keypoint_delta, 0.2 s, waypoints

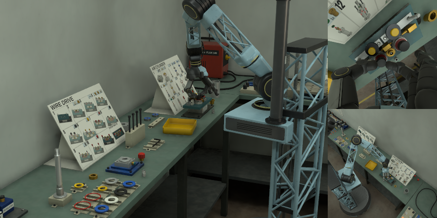R 190 704 2633, 11 99 6, 88 -12 45, 19, tips 0 -24 159, 30 95 176, 0 18 161, -30 101 174. Base. Camera 809, 0 28 96, 100 1 0

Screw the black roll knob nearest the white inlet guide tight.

R501501507507498504488503470t500515492i500500499m500476484r500500500 B500500501
